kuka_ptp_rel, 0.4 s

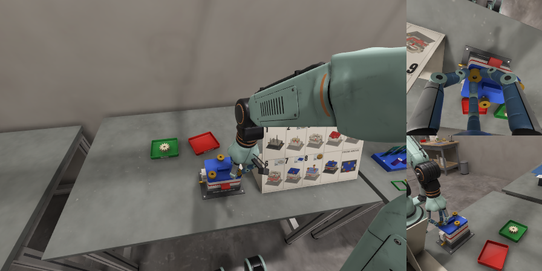R joints 3 -2 123 1 49 -74, 338 -17 127, -1 0 -100, 33 94 0, 20, tips 0 -18 146, 16 11 147, -15 7 146. Torso joints 187. Base. Camera 57 188 619, 69 -19 -70, -27 -96 0

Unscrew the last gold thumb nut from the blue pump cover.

PTP_REL {A1 -0.10, A2 0.01, A3 -0.05, A4 -0.32, A5 0.08, A6 -50.51}
GRIP(5.0)
SET_middle({middle_x -0.4, middle_y 0.1, middle_z 0.9})
